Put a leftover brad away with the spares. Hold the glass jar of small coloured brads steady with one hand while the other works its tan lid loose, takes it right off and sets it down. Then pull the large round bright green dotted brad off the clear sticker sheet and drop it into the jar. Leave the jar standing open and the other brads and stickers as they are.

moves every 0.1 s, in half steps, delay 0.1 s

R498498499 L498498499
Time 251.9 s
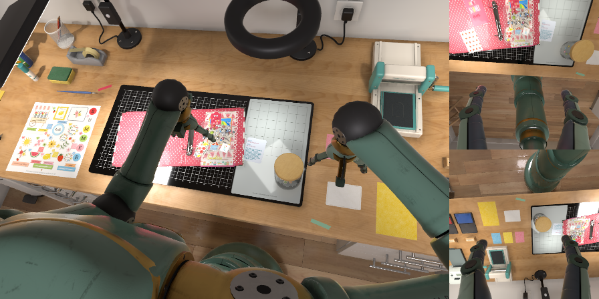C565 R531650303500600500402500521083t500451596i500549597e557602246 L455665332500600500598500479083t500550596i500451597e423642281

Lt500502499i500498499
Lt500509496i500491496
Lt500517489i500483489
Lt500520485i500480485
Lt500515486i500484486
Lt500508492
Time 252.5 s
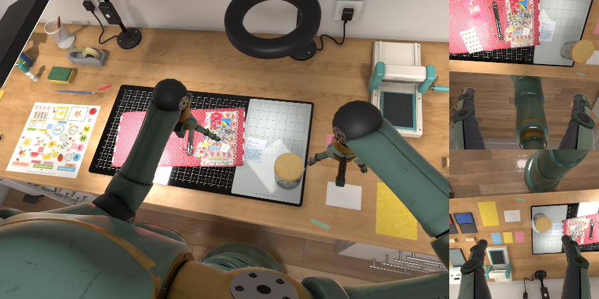C565 R531650303500600500402500521083t500451596i500549597e557602246 L455665332500600500598500479083t500568585i500434587e423642281

hold
hold
Lt500502498
Rt500498499i500502499
Rt500491495i500509495
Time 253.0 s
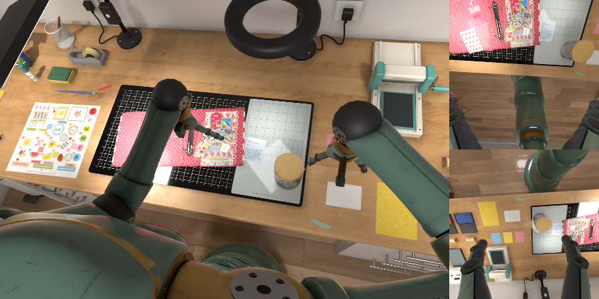C565 R531650303500600500402500521083t500450596i500549597e557602246 L455665332500600500598500479083t500573580i500427580e423642281

Rt500483489i500517489
Rt500480485i500521485
Rt500484487i500517486
Ri500510491
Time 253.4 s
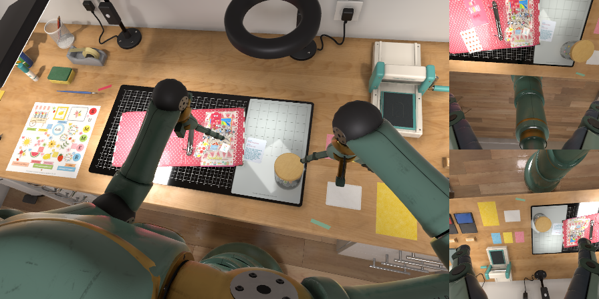C565 R531650303500600500402500521083t500430583i500569584e557602246 L455665332500600500598500479083t500573579i500427580e423642281

hold
hold
Ri500501500 L498498499502502499500i500501501
R493494504500504500500t500505504i500495504 L507496502509506495500t500495504i500505504
R488490509500508500500i500496504 L516494506516512491500i500505504
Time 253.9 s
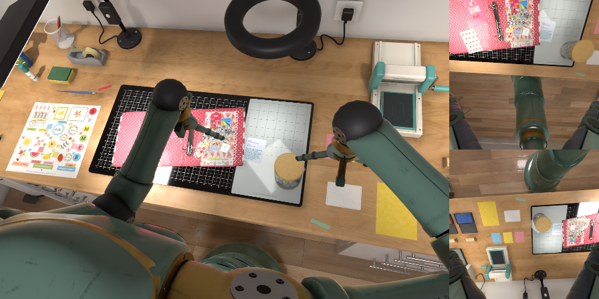C565 R531650303500600500402500521083t500427579i500572580e557602247 L456665332500600501598500478083t500573579i500428581e423642281

R485488514500512500500 L526490512525520487500i500502502
R484486519500514500500 L531488514533524485500t500494505i500509506
R483482523502516499500 L537486513535528482500t500499501i500499499
R480482524502518499500t500495495i500506494 L542482511536530480500
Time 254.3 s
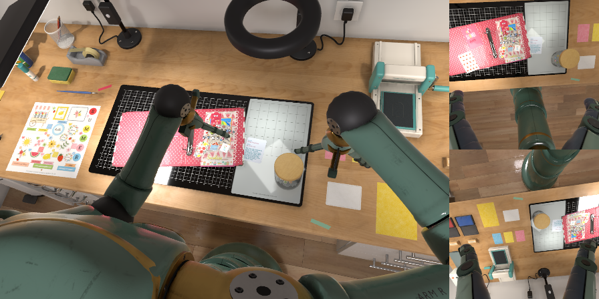C565 R528648307500600500405500530083t500434587i500567586e555605251 L462663336512597521593497462083t500566585i500435587e421643279

R480482524500520500500t500502501i500495504 L544482509537532477500
R480482524500520500500t500502502i500501498 L545484506535534478500
R480482524499518498500 L544482503534534478500
R482482524499518498500i500500499 L545482498531534477500
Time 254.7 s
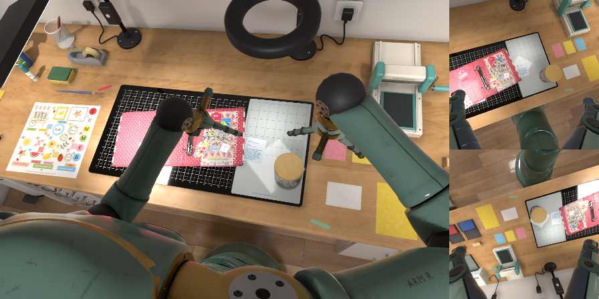C565 R524644313500600500410500544083t500434586i500566587e552607258 L473659338535585540579496439083t500567584i500434586e418644276

R480482524500518500500t500509506i500489507 L542484495530536473500
R480482524500518500500t500520511i500471514 L541486491528538474500e472500505
R480482524502518499500t500499499i500501500 L540488487526538472500
R480482524502518499500i500508495e486496533 L539488485523540471500
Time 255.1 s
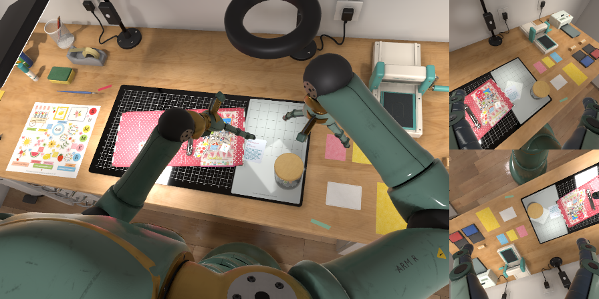C565 R520640319500600500417500556083t500446593i500552595e549609265 L484655337562566543559499419083t500567584i500434586e413644276

R482482524500518500500e490486534 L535490482521540471500
R482482526500518500500e490480534 L530492480519540470500
R480482526500518500500e490480534 L523492477513540465500
R479482522500518500500e490480532 L513492480509538464500
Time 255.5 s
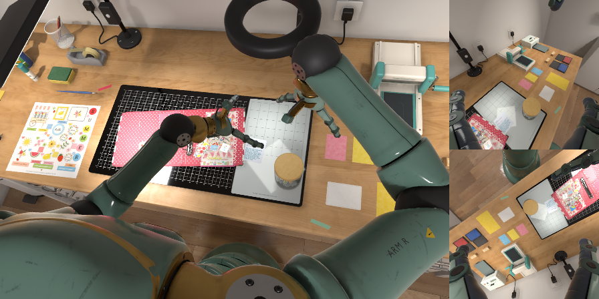C565 R517637325500600500426500567083t500435586i500565587e547605272 L493653333586543529531502405083t500567584i500434586e406642281

R481482522500516500500e491482527 L502494485507532465500
R484484519502516499500e488488524 L495494489503524466500
R487488514502512499500e489494520 L492492494502516470500
R492492508500508500500 L493490496502512477500
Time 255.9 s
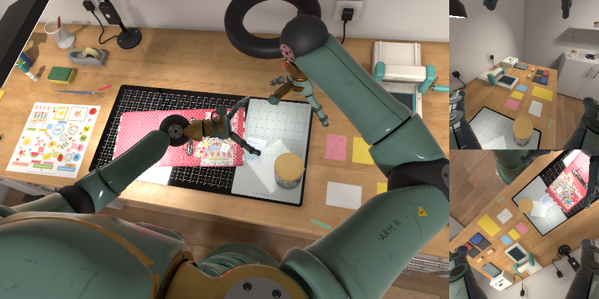C565 R513633330500600500435500576083t500435586i500565587e545602277 L493652330598519511511501401083t500567584i500434586e403641284

R495494503 L495494495501506487500
hold
L499498498499500498500
hold
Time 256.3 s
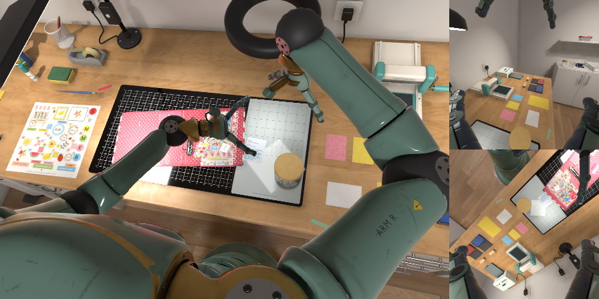C565 R513633332500600500437500578083t500435586i500565587e544602278 L493651330599511507507500400083t500567584i500434586e404642283

hold
L497498497
hold
R497498495
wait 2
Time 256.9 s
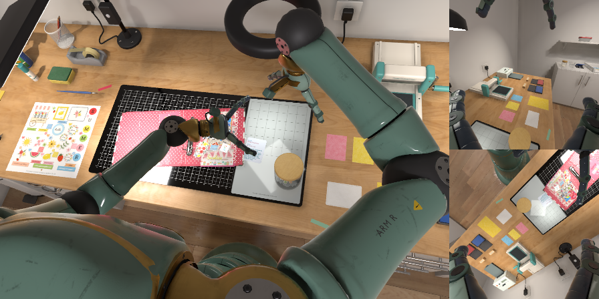C565 R513633331500600500437500578083t500435586i500565587e544602278 L493651330599510507507500400083t500567584i500434586e404642283

hold
R497500497
R497506497 L498504499
R497512497e496520501 L498514499e508516498
R498520499e495532503 L499522496e508528498
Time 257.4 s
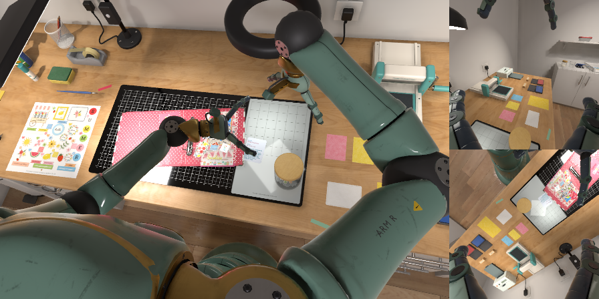C565 R512634331500600500437500578083t500435586i500565587e544604278 L493653330599510507507500400083t500567584i500434586e405643282

R498528499e497538503 L499528496e506536498
R499534498e497542503 L498534499e508540498
R499542496e496546501 L498540499e508542498
R497548497e496548501 L499546498e510542497
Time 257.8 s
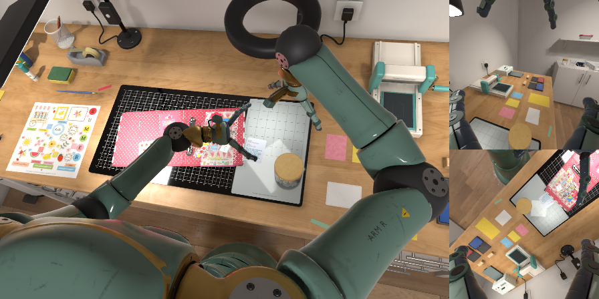C565 R513643331500600500437500578083t500435586i500565587e544613278 L493661330599510507507500400083t500567584i500434586e406652281

R498548499e496546501 L499548498e510542497
R498540499e499544502 L498542499e506542498
R498540499e499544502 L497540497e504542501
R497540497e499544502 L497540497e504542501
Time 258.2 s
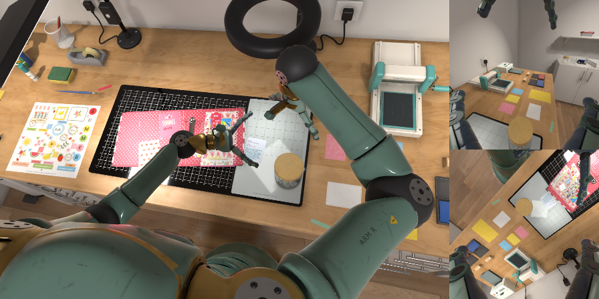C565 R512653331500600500437500578083t500435586i500565587e544623278 L493671330599510507507500400083t500567584i500434586e407661280

R497538497e499544502 L498540499e504542501
R499540498e499544502 L499540498e504542501
R499538498e499544502 L499538498e502542501
R498538499e499544502 L498538499e502542501
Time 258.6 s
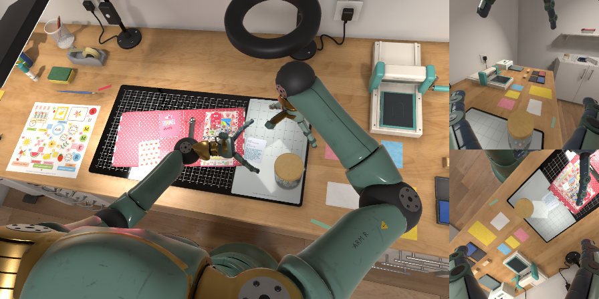C565 R513662331500600500437500578083t500435586i500565587e544633278 L493681330599510507507500400083t500567584i500434586e408671280

R497542497e499544502 L498540499e502542501
R497540497e499544502 L497540497e502542501
R498540499e499544502 L497540497e504542501
R498540499e499544502 L498538499e504540501
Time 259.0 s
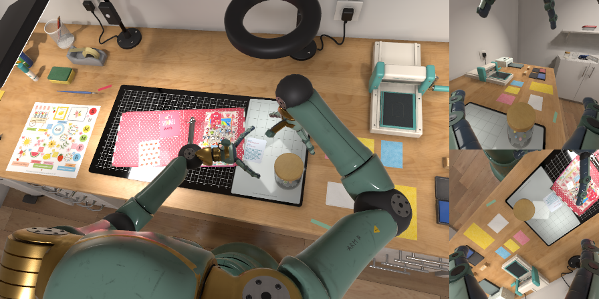C565 R512672331500600500437500578083t500435586i500565587e544643278 L492690330599510507507500400083t500567584i500434586e408681280

R499538498e499542502 L499536498e503540503
R499536498e499542504 L499536498e501540504
R498538499e499542504 L498540499e503542503
R498540499e499544502 L498542499e504542501
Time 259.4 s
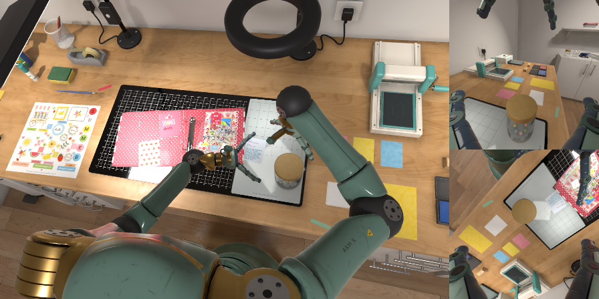C565 R512681331500600500437500578083t500435586i500565587e544652278 L493699330599510507507500400083t500567584i500434586e408690280

R497538497e499544502 L498538499e502540501
R497536497e499540504 L499534498e503540503
R498538499e499542504 L499536498e503540503
R499538498e499542504 L498538499e502540501
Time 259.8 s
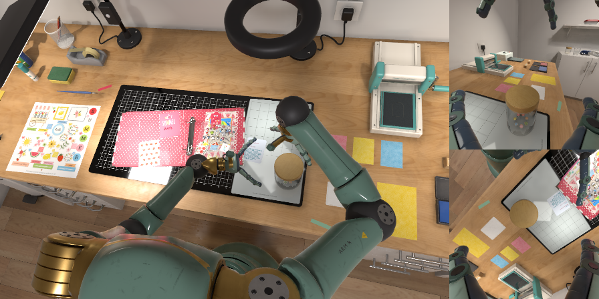C565 R512689331500600500437500578083t500435586i500565587e544662279 L493708330599510507507500400083t500567584i500434586e408699279

R499538498e499542502 L498538499e502540501
R499536498e499542504 L498538499e502540501
R497538497e499542504 L498538499e502540501
R498536499e501540504 L499536498e501540504
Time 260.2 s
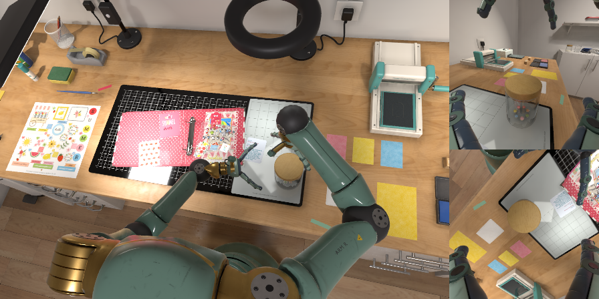C565 R512698331500600500437500578083t500435586i500565587e544671279 L493717330599510507507500400083t500567584i500434586e408708279

R498536499e499542504 L499536498e501540504
R498536499e499542504 L498536499e502540501
R498536499e501542504 L498536499e502540501
R499534498e501542504 L499536496e502542501
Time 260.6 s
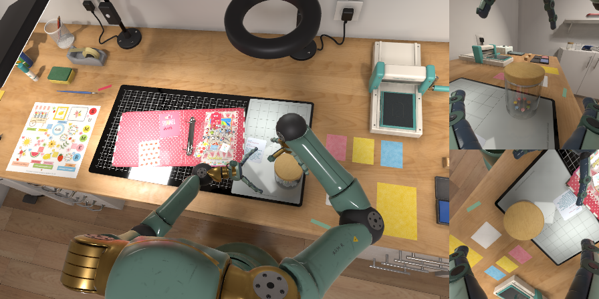C565 R512707331500600500437500578083t500435586i500565587e544680280 L493725330599510507507500400083t500567584i500434586e408717279

R499530496e501542504 L499530498e501542504
R499524496e500536506 L498522499e499536504
R498516499e499524504 L498514499e501524504
Re499512502 L498508499e502510501
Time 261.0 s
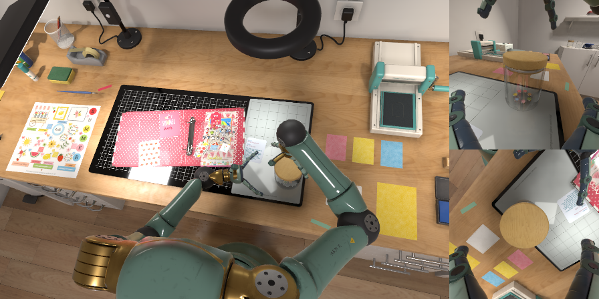C565 R512712331500600500437500578083t500435586i500565587e545688280 L493731330599510507507500400083t500567584i500434586e408725280

L499502498
hold
hold
hold
R499508498 L510504499
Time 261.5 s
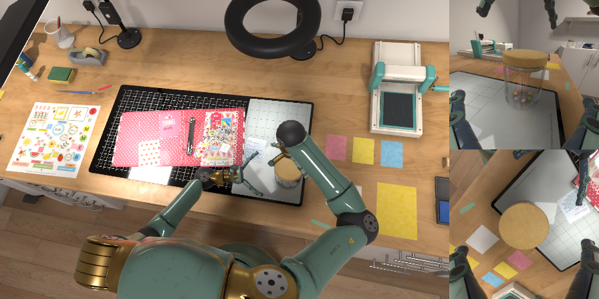C565 R512712331500600500437500578083t500435586i500565587e544688280 L493731330599510507507500400083t500567584i500434586e408725279

R499516498e505498497 L525508500
R501522498e509492495 L539510500
R502526499e509490495 L546514500
R500530500e505492497 L552516502
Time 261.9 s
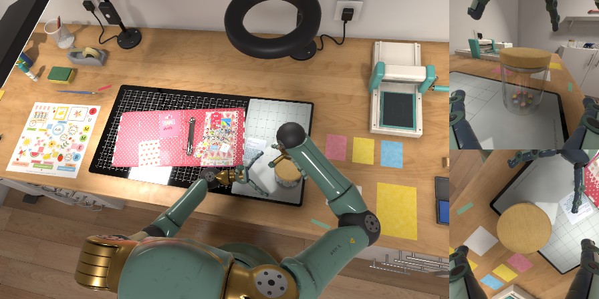C565 R513716331500600500437500578083t500435586i500565587e546687279 L499733330599510507507500400083t500567584i500434586e415725281

R499532498500502500500e503500495 L554516502
R501526498 L544512501
R499518498 L529508500
R498510499 L516504500
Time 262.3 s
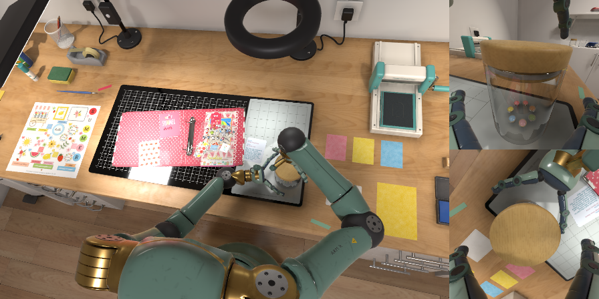C565 R513723331500600500438500578083t500435586i500565587e546688278 L510736331599510507507500400083t500567584i500434586e424723283

R498506499 L510502499500502500500
L506502498
R498502499 L504500499500500500500
hold
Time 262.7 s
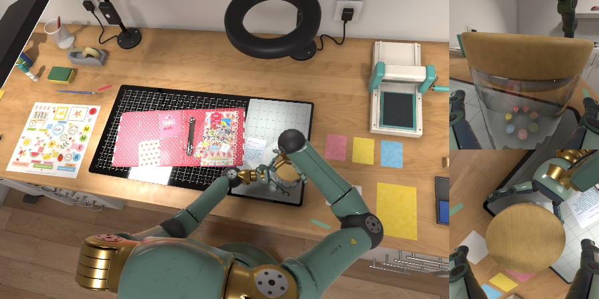C565 R513724331500600500438500578083t500435586i500565587e546688278 L513737331599510506506500400083t500567584i500434586e426723284

hold
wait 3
L495496497
hold
hold
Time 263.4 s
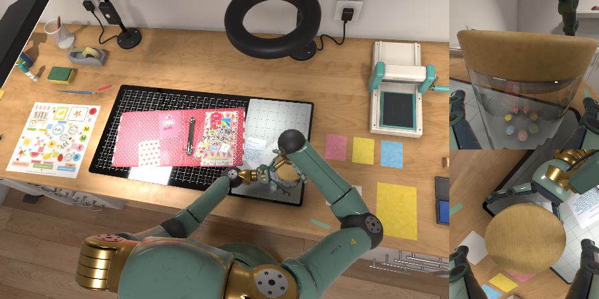C565 R513725331500600500438500578083t500435586i500565587e546688278 L513737331599510506506500400083t500567584i500434586e426723284

hold
Rt500512508i500490506 Lt500488509i500512508
hold
Rt500512508i500491506 Lt500489508i500512508
Rt500512505i500488506 Lt500488506i500512506
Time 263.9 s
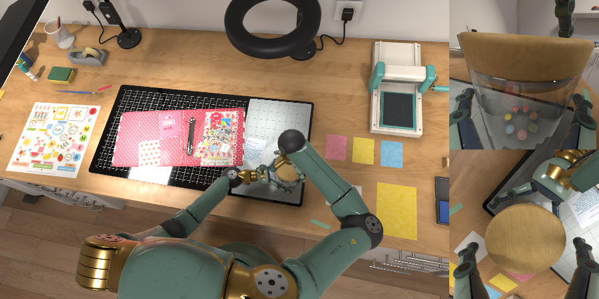C565 R513725331500600500438500578083t500446593i500557592e546688278 L513737331599510506506500400083t500557592i500444593e426723284

Rt500510503i500489504 Lt500488504i500512504
Rt500508501i500488503 Lt500489503i500511503
Rt500504500i500488501 Li500513501
R499498498t500505501i500489503 Lt500498500i500500501
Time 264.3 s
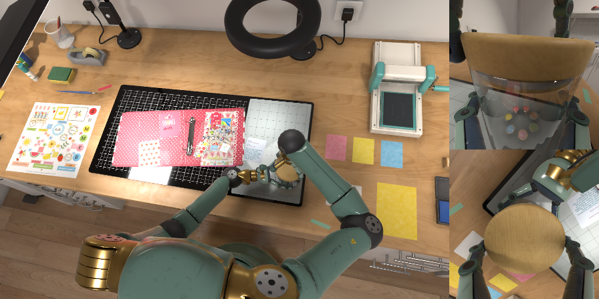C565 R513725331500600500437500578081t500454596i500546596e546688278 L513737331599510506506500400080t500546596i500455596e426723284

Rt500516504i500465502 Lt500493503i500524503
Rt500533502i500445491 Lt500475504i500547496
Rt500539500i500439484 Lt500462500i500562482
Rt500544498i500441480 Lt500460499i500559482
R498498499500496500500t500545497i500441478 Lt500456498i500559478
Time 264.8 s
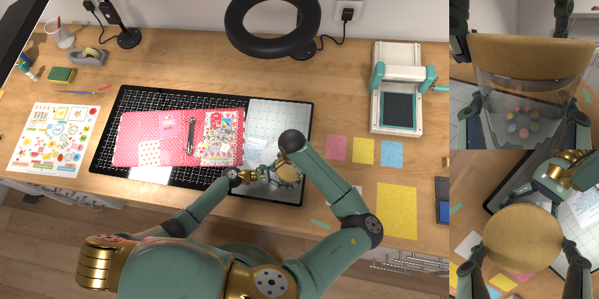C565 R513724331500600500438500578078t500454597i500543597e546688278 L513737331599510506506500400078t500546597i500457597e426723284

R498498499500488500500 Li500559477
R498496499500482500500t500544498 Lt500457498
R498492499500478500500
R498488499500478500500
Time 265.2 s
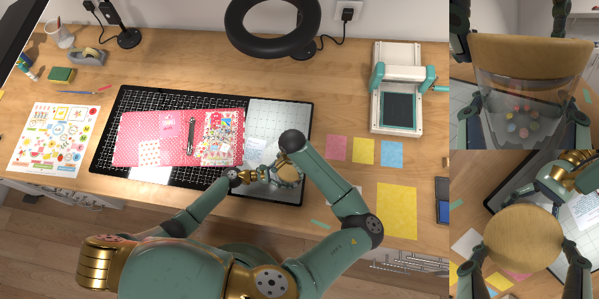C565 R513724331500600500431500572077t500455597i500543597e547688278 L513737331599510507507500400078t500545597i500457597e426723283

R498484499500480500500
R498480499500482500500
R498476499499486498500
R498474499499492498500
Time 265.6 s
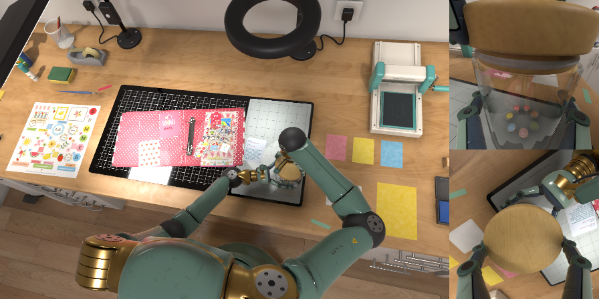C565 R513721331500600500421500561077t500455597i500543597e547686279 L513737331599510507507500400078t500545597i500457597e426723284

R498478499
R499486498
hold
hold
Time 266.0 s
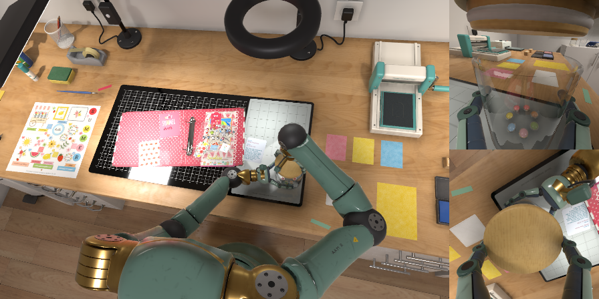C565 R513717331500600500419500559077t500455597i500543597e547685279 L513737331599510506506500400078t500545597i500457597e426723284

hold
R519498501
R543498505
R565498509
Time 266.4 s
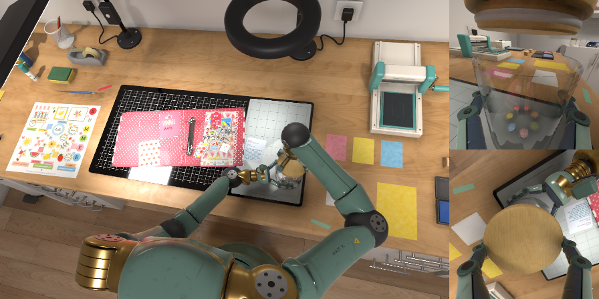C565 R518717332500600500419500559077t500455597i500543597e549684278 L513737331599510506506500400078t500545597i500457597e426723284

R580500512
R589506513
R589520513502498499500
R560552509
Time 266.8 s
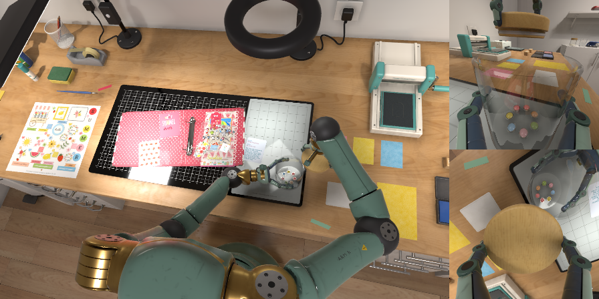C565 R537720335500600500419500559077t500455597i500543597e552681274 L513737331599510506506500400078t500545597i500457597e426723284

R528582503500500500500
R508586500
R502576499
R498562499
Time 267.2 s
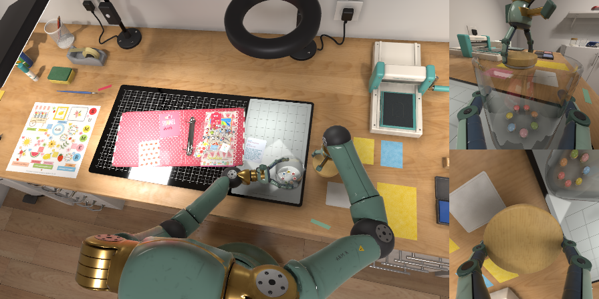C565 R542738336500600500419500559077t500455597i500543597e549687273 L513737331599510506506500400078t500545597i500457597e426723284

R497546497
R496532499
R498522499
R498512499
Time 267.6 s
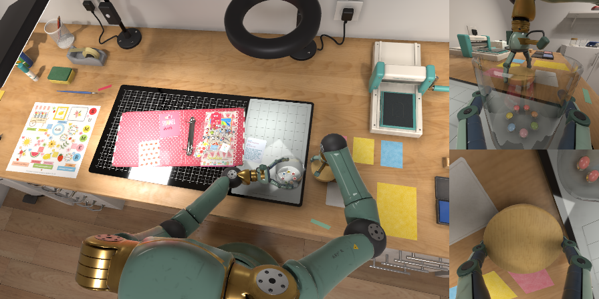C565 R542746336500600500419500559077t500455597i500543597e547691274 L513737331599510506506500400078t500545597i500457597e426723284

R498506499
R498502499
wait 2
Rt500523503i500466498 Lt500477503i500535498
Rt500501500i500500501 Lt500499500i500500501
Rt500498500i500502500 Lt500502500i500498500
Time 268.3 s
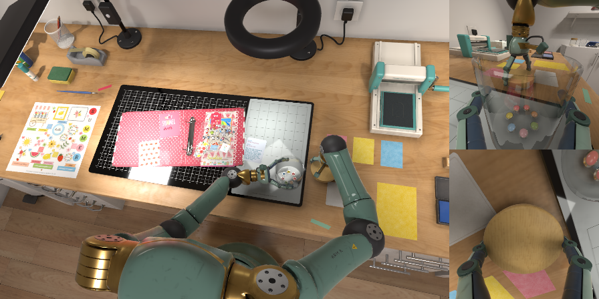C565 R542747336500600500419500559079t500454597i500545597e547691274 L513737331599510506506500400079t500546597i500456597e426723284

Rt500496500i500503501 Lt500504499i500496500
Rt500490496i500509497 L498498499t500510496i500491496
Rt500484490i500516492 Lt500515491i500485492
Ri500512493 Lt500511493i500488493
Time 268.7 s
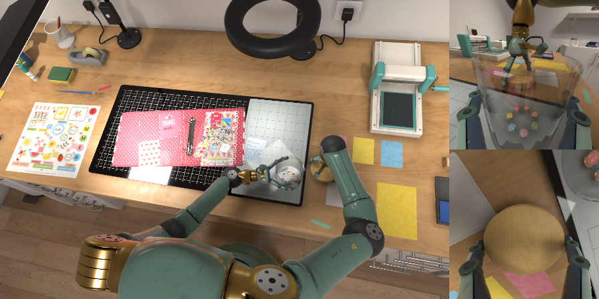C565 R541747336500600500419500559083t500444593i500554595e547691274 L513737331599510506506500400083t500556593i500447594e426723284

Rt500493495 Lt500505497i500493496
Rt500499500
Rt500502502
Rt500502501 Lt500499500
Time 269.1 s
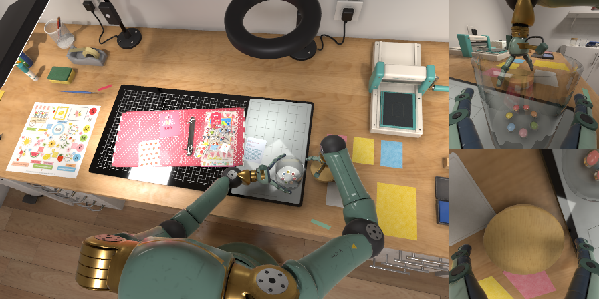C565 R541747336500600500419500559083t500438589i500561590e547691274 L513737331599510506506500400083t500561590i500440590e426723284

hold
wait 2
R498488499 L493496498
R498470499 L485494498
R499450496 L476490496
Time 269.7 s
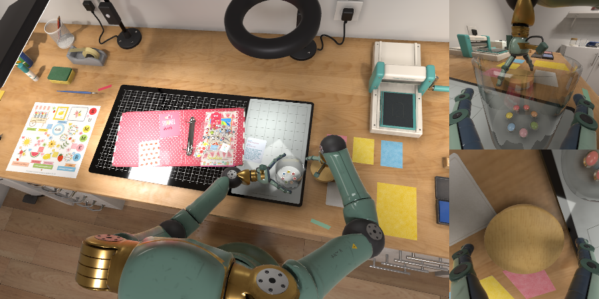C565 R542746336500600500419500559083t500439589i500561590e548690274 L512737331599510506506500400083t500560590i500440590e425723283

R501436496 L468490496
R508428490 L462488496
R521426480 L458486497
R535432468 L460486496
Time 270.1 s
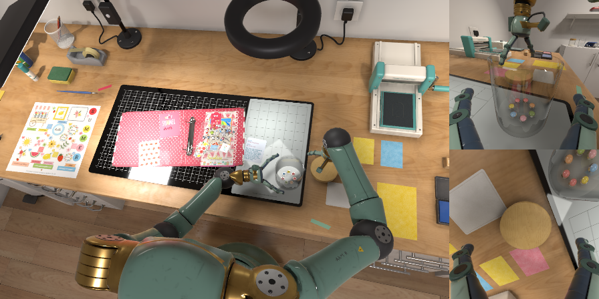C565 R543732335500600500419500559083t500439589i500561590e552684271 L505735331599510506506500400083t500560590i500440590e417725282

R547442458e529462463 L464488495
R551452457 L470488496
R547456460 L476492496
R539464467 L483494498
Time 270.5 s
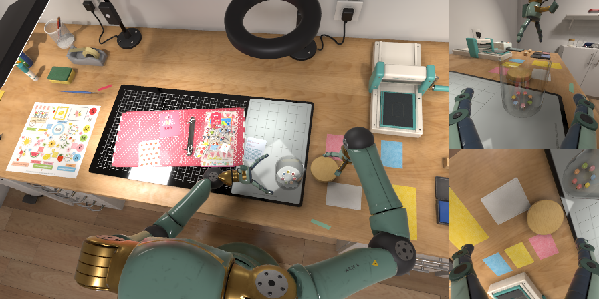C565 R554720326500600500419500559083t500439589i500561590e558677262 L498732330599510506506500400083t500560590i500440590e412725280

R528474474 L492496500500500500500
R516482483
R506492492
hold
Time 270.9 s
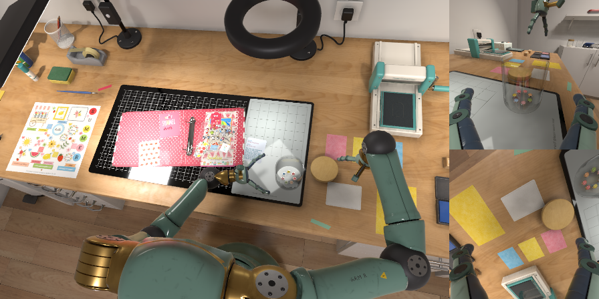C565 R560715322500600500419500559083t500439589i500561590e560674258 L496732330599511506506500400083t500560590i500440590e411725280

R498498499
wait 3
Lt500499501i500502501
Lt500495503i500505503
Lt500492505i500509505
Lt500491506i500509506
Lt500493504
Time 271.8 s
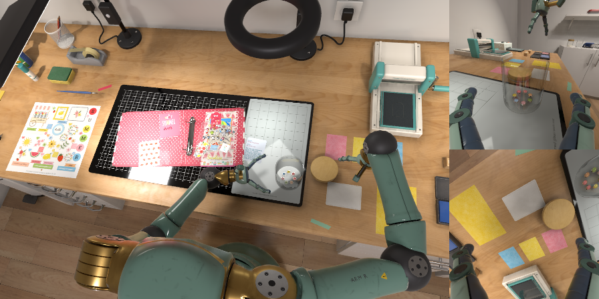C565 R560715322500600500419500559083t500439589i500561590e560674258 L497732330599511506506500400083t500555593i500445593e411725280

hold
hold
hold
L483496513491500506500t500496500i500507500
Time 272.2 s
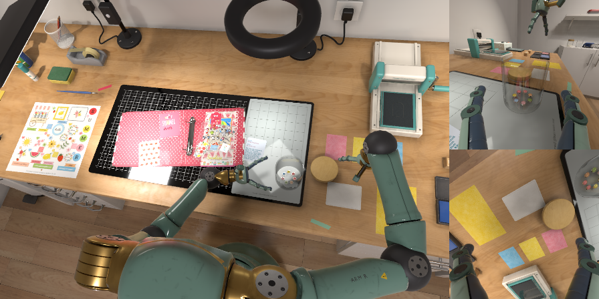C565 R560715322500600500419500559083t500439589i500561590e560674258 L497732330599511506506500400083t500549596i500450597e411725280

L469492529481502515500t500488496i500513496
L455490541473502522500t500488495
L447490550468500527500t500489493i500511491
L442490555465498530500t500489491i500511490
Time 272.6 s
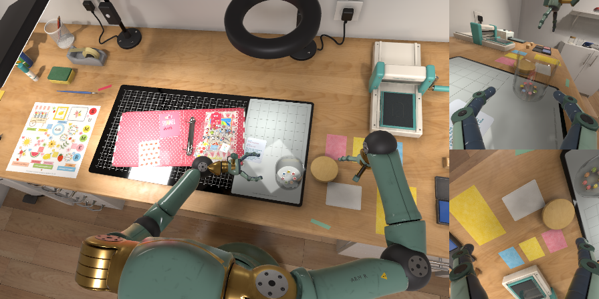C565 R560715322500600500419500559083t500439589i500561590e560674258 L488731339596527502507482402061t500536592i500464593e405721290

L441490557463494533500t500488493i500510492
L443492557464488537500t500491495i500510495
L444494553464484537500t500494498i500510498
L447496550466480536500t500491499i500505499
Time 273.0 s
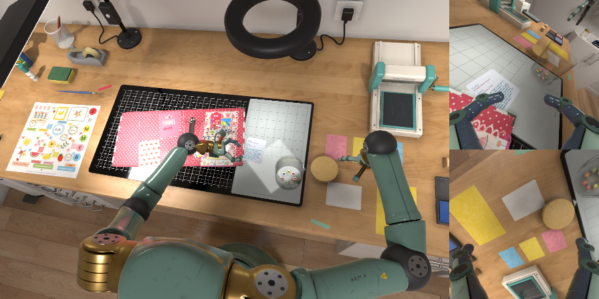C565 R560715322500600500419500559083t500439589i500561590e560674258 L475730351586552498523459412037t500525585i500477585e400713302

L452498546470476535500t500486497i500507497
L455502541472472535500t500495500i500504500
L457504539474470534500t500495498i500511496
L462506537476468533500t500492495i500519489
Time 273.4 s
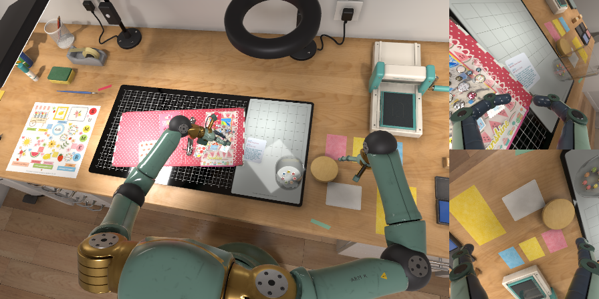C565 R560715322500600500419500559083t500439589i500561590e560674258 L465731361569572500551451429020t500515584i500484584e399706309

L466508534480464532500t500484489i500524480
L469510529482462532500t500504502i500494504
L472510526484460531500i500487508
L475512523487458530500
